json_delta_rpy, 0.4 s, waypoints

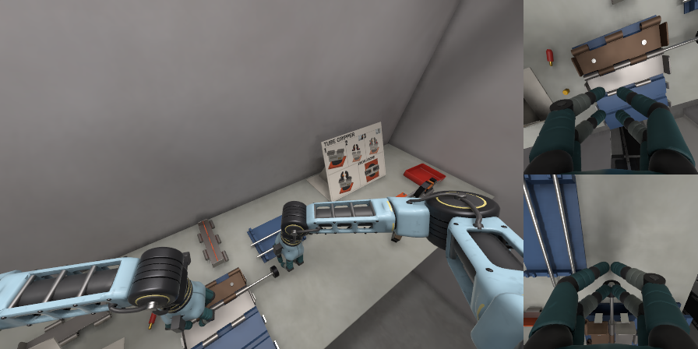R 400 -140 98, 0 1 -100, -94 -34 0, 0, tips 19 -9 131, 19 8 130, -19 8 130, -19 -8 130. L 277 118 177, 0 -3 -100, 1 -100 3, 14, tips 19 15 131, 19 -15 131, -19 -15 131, -19 15 131. Base. Camera 137 -14 710, 74 -12 -66, -16 -99 0

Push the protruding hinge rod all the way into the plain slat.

{"right": {"position": {"x": 0.3, "y": -2.5, "z": -5.8}, "rotation": {"roll": -0.3, "pitch": 0.0, "yaw": 0.0}, "grip": 0.04, "thumb": {"thumb_x": 0.0, "thumb_y": -1.2, "thumb_z": 0.9}, "index": {"index_x": 0.0, "index_y": 3.3, "index_z": 1.7}, "middle": {"middle_x": 0.0, "middle_y": 2.8, "middle_z": 1.0}, "ring": {"ring_x": 0.0, "ring_y": -2.7, "ring_z": 1.0}}, "left": {"index": {"index_x": 0.0, "index_y": -0.3, "index_z": -0.7}, "middle": {"middle_x": 0.0, "middle_y": -0.5, "middle_z": -0.7}, "ring": {"ring_x": 0.0, "ring_y": 0.4, "ring_z": -0.8}}}
